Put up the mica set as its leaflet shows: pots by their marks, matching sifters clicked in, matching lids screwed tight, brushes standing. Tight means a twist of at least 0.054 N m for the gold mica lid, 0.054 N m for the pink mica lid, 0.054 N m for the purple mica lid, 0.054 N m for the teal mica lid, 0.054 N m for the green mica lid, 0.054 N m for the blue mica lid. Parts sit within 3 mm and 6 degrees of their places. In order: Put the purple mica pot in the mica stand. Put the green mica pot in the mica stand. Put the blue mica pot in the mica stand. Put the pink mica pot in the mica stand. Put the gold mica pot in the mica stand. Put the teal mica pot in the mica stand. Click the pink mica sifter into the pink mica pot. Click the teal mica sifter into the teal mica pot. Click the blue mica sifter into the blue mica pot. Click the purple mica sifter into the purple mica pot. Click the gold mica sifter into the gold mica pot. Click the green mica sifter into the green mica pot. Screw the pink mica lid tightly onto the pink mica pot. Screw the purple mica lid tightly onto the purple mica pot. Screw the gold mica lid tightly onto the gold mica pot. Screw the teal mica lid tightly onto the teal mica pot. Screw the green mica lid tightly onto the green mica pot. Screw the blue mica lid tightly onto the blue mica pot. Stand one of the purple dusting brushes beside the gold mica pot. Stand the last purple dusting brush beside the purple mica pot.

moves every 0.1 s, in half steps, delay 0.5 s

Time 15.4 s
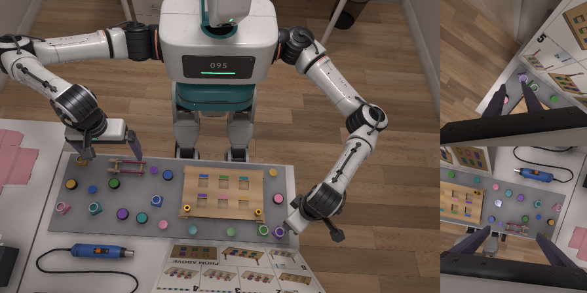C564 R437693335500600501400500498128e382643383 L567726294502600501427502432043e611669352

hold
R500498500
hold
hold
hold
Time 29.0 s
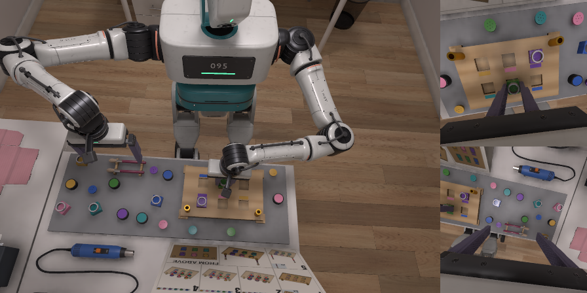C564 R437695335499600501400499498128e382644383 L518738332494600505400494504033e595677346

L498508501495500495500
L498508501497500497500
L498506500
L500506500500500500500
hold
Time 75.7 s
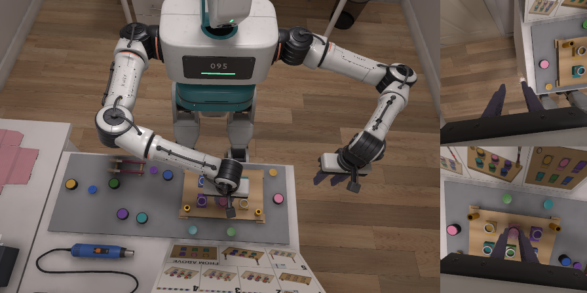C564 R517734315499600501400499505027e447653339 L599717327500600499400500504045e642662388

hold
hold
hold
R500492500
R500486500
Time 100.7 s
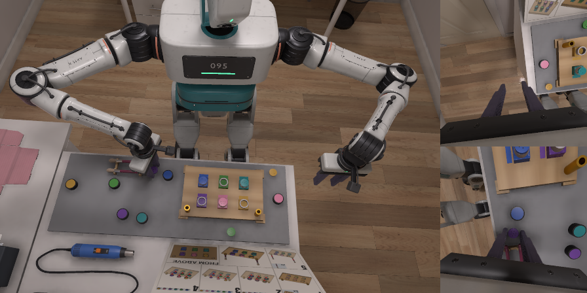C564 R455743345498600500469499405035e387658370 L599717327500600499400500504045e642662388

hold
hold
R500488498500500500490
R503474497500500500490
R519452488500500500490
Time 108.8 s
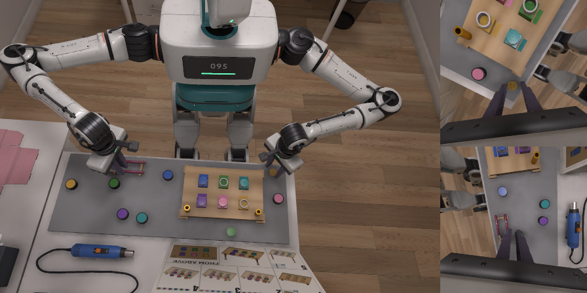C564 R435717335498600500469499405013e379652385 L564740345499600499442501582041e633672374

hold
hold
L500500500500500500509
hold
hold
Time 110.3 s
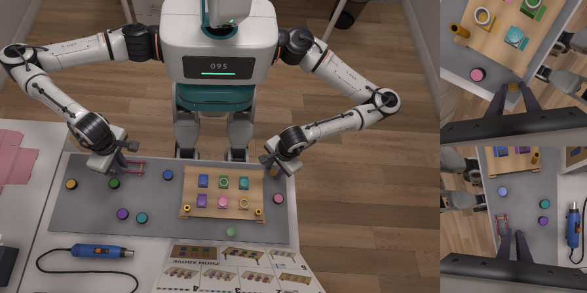C564 R435717335498600500469499405013e379652385 L564744345499600499442500582035e633673374

L502498500500502500497
hold
L500500498500500500497
hold
hold
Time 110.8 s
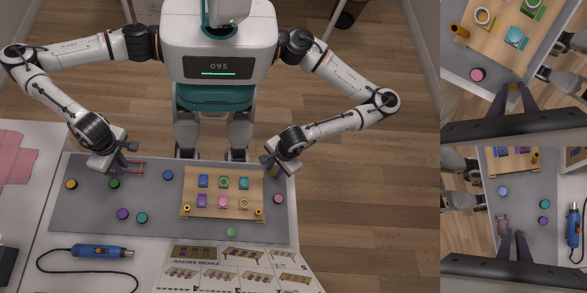C564 R435717335498600500469499405013e379652385 L564744345499600499442500582033e633673374

hold
L500490500500500500490
L498474500500500500490
L492448492500500500490
L478430478
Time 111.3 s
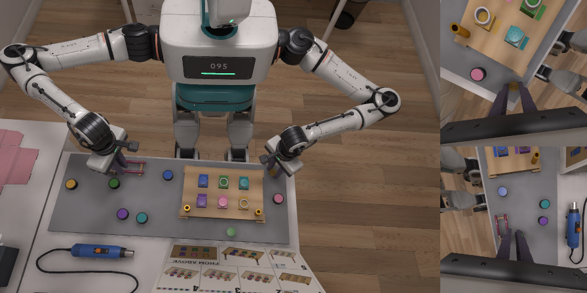C564 R435717335498600500469499405013e379652385 L564743345499600499443500582028e634673374

L455440454
L434464431e430484422
L421486416
L418500411
L423504416
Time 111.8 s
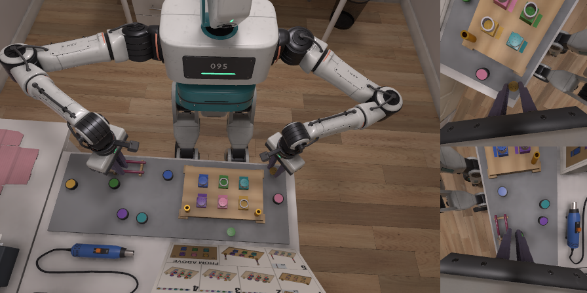C564 R435717335498600500469499405013e379652385 L563735344499600498443500582027e633671373

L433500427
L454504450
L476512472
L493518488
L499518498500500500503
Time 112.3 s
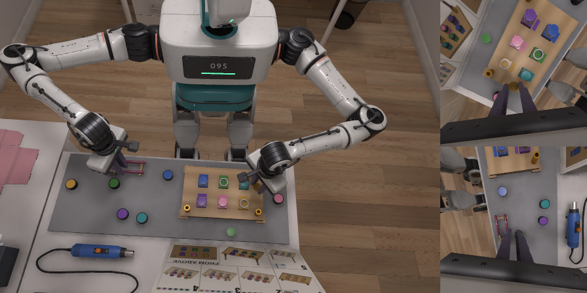C564 R435717335498600500469499405013e379652385 L542729322499600500443499582027e610668352

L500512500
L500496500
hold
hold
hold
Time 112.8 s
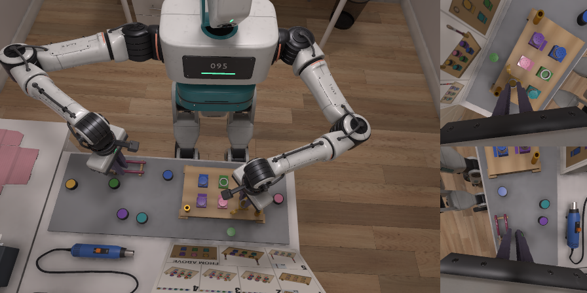C564 R435717335498600500469499405013e379652385 L536731314499600499443500582018e602669348

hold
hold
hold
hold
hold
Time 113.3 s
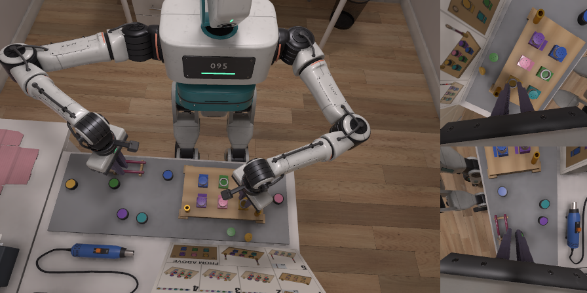C564 R435717335498600500469499405013e379652385 L536731314499600499443500582021e602669348

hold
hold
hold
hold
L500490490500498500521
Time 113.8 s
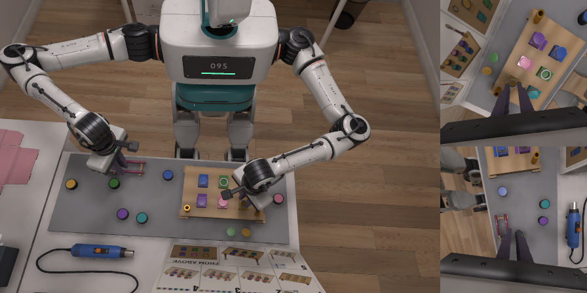C564 R435717335498600500469499405013e379652385 L536731314499600499443500582021e602669348

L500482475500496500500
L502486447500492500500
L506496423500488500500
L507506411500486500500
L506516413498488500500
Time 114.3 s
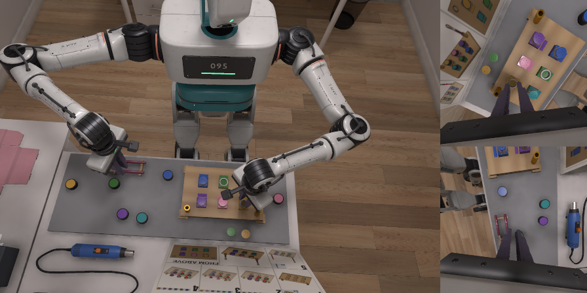C564 R435717335498600500469499405013e379652385 L536731314499600499442500582021e602669348

L505532437496492499500
L504544466498494500500
L501536486
L499522496
hold
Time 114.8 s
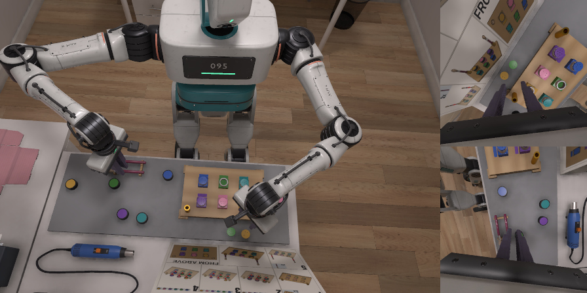C564 R435717335498600499469499405013e379652385 L537729296499600500435499576042e595668345

hold
L500500498
hold
hold
hold
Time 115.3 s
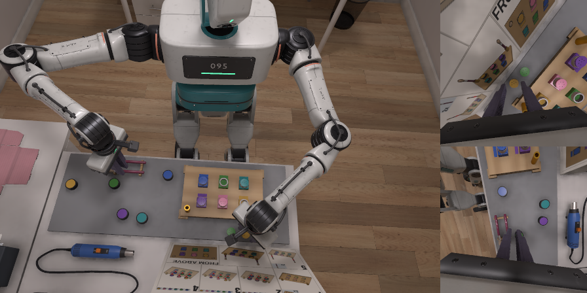C564 R435717335498600500469499405013e379652385 L537737290499600499432500574042e589671343

L498504501498500501497
L496512501498500501509
L498522500500500500500
L500526500e496504499
L500522500
L500514500500500500497
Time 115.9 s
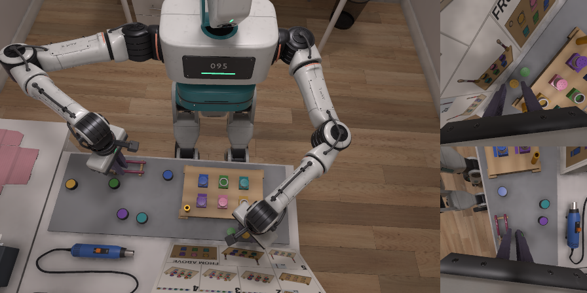C564 R435717335498600500469499405013e379652385 L537737289499600499432500574042e589671343

L500508500
hold
L500502500500500500509
hold
L500500500500500500497
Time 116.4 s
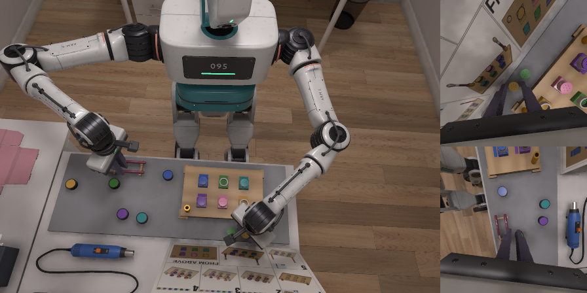C564 R435717335498600500469499405013e379652385 L537743290499600499432500574041e589673344

hold
hold
hold
L500500500500500500497
hold
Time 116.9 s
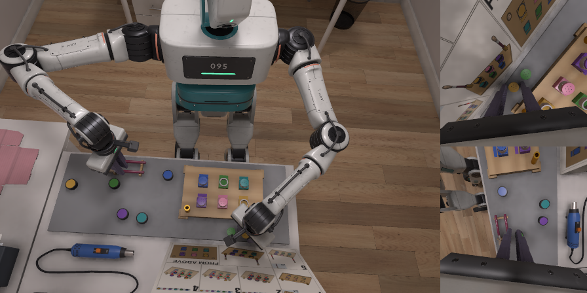C564 R435717335498600500469499405013e379652385 L537744290499600499432500574040e589673344

L500500500500500500497
hold
L500500500500500500497
hold
L498494500500500500490
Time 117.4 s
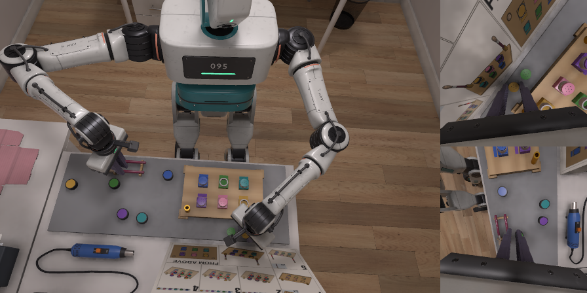C564 R435717335498600500469499405013e379652385 L537744290499600499432500574032e589673344

L498482500500500500490
L497464512500500500490
L496444534
L495444563
L497462590
L500482595
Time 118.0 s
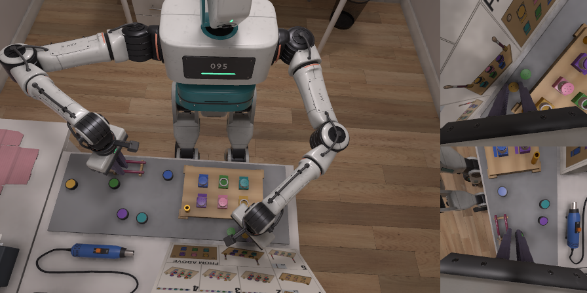C564 R435717335498600500469499405013e379652385 L536742289499600499432500574027e589672343

L502494579e536498515
L501504549
L499512522
L499512506
L500506500
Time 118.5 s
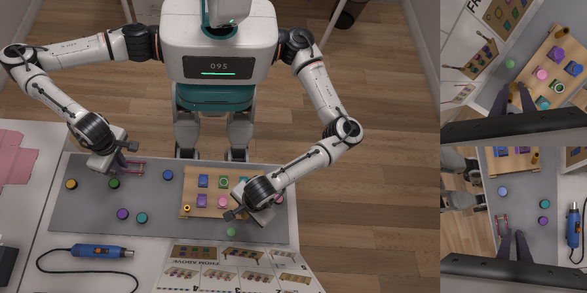C564 R435717335499600500469499405013e379652385 L535731307499600497432501574027e600670347

hold
L500502500
hold
hold
hold
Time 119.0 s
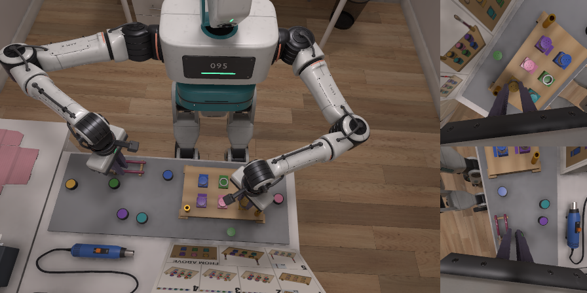C564 R435717335498600500469499405013e379652385 L535732314499600499432500574027e602670348

hold
L499502498
L499506496
L499510498
L500510498
L500510500
L500508500498500500515
L500506500500500500510
hold
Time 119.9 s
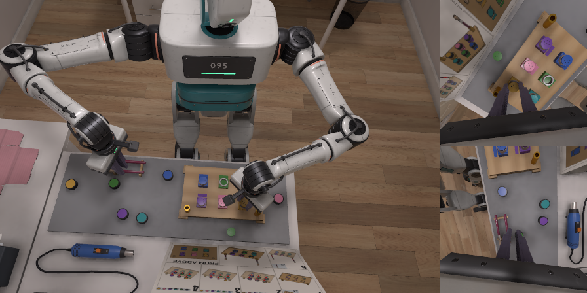C564 R435717335498600500469499405013e379652385 L535733313499600499432500574027e602670348

hold
hold
hold
hold
L500494500
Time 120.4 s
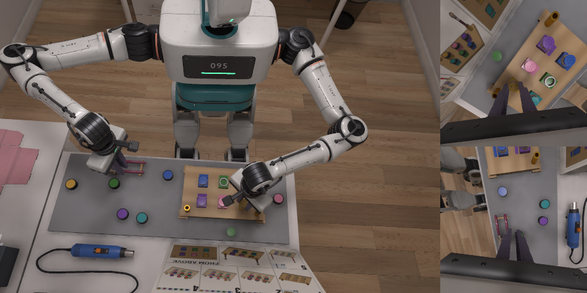C564 R435717335498600500469499405013e379652385 L535735313499600499432500574027e602672348

L500486500
L500488500
L500494500
L500498500
L500498500500500500476
hold
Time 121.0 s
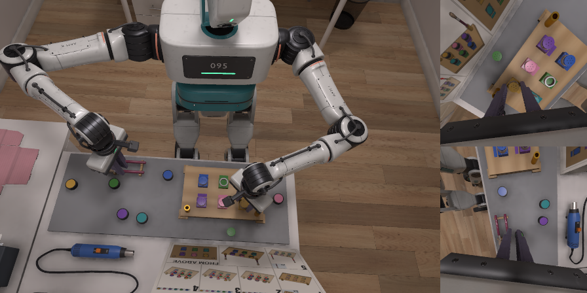C564 R435717335498600500469499405013e379652385 L535734313499600499432500574037e602671348

hold
hold
hold
hold
L500504500
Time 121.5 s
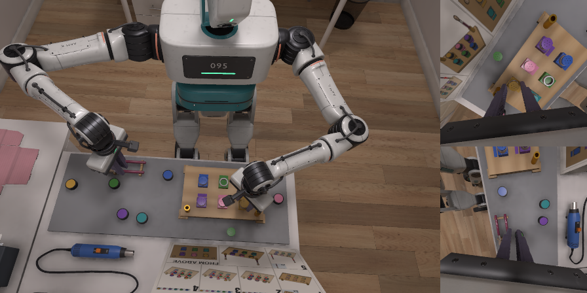C564 R435717335498600500469499405013e379652385 L535733313499600499432500574037e602671348

L500510500
L500512500
L498510500
hold
L498506500
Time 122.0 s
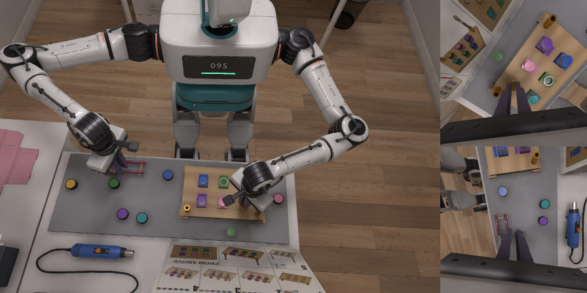C564 R435717335498600500469499405013e379652385 L535733313499600499432500574013e602671348

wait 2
L498496500
L497484497500500500528
L493476488
L488476474
L472486446
L459496422
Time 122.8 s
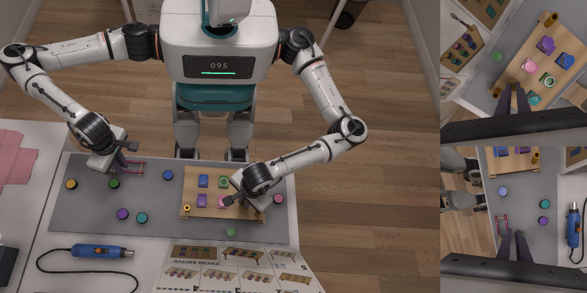C564 R435717335498600499469499405013e379652385 L535734313499600499432500574013e601671348

L456512418
L464528426
L479544452
L493550478
L500536492
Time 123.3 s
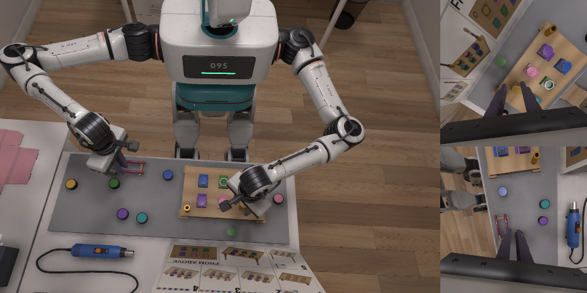C564 R435717335498600499469499405013e379652385 L530730304499600499432500574041e591668344

L500518498e506502501
hold
hold
hold
hold
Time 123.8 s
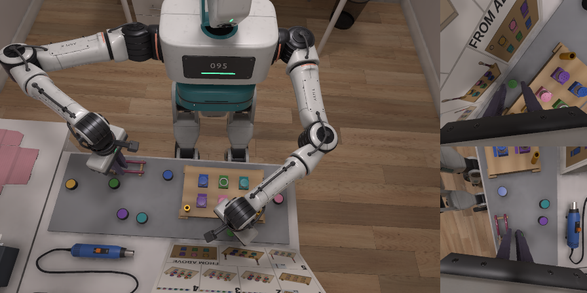C564 R435717335498600500469499405013e379652385 L524739291500600500432500574041e579672342

hold
L500502500500500500497
L502506500500500500496
L502510500500500500509
L502514500
L500512500500500500497
L500508500500500500497
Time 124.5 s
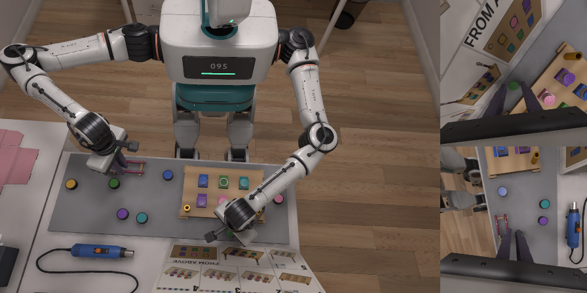C564 R435717335498600500469499405013e379652385 L524740291499600499432500574041e580671342

L500504500500502500497
hold
L500500500500500500497
hold
L500500500500500500497
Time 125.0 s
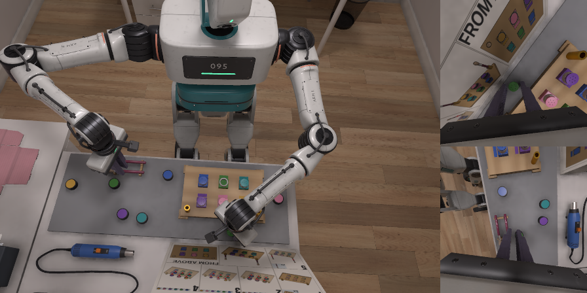C564 R435717335498600500469499405013e379652385 L524743291499600499432500574040e580673342

hold
L500500500500500500497
hold
hold
L500500500500500500509
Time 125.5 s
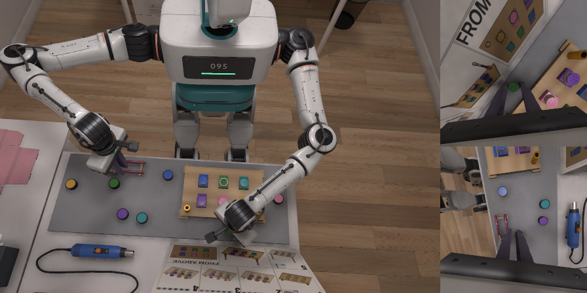C564 R435717335498600500469499405013e379652385 L524743291499600499433500574037e580673342

hold
hold
L500500500500500500497
L500500500500500500496
L500500500500500500509
hold
L500500500500500500497
hold
hold
L500500500500500500509
hold
L500500500500500500497
hold
hold
L500500500500500500509
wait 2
L500488502500500500490
L499474506
L497450522
L494436544
L488446575
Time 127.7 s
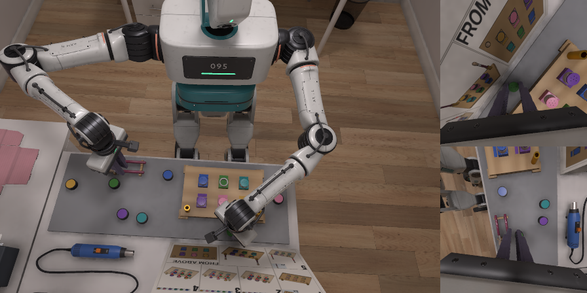C564 R435717335498600500469499405013e379652385 L524743291499600499433500574028e580673342

L484468603502500500490e539490507
L482486619502500500490
L483494623502500499490
L485500607
L486502583
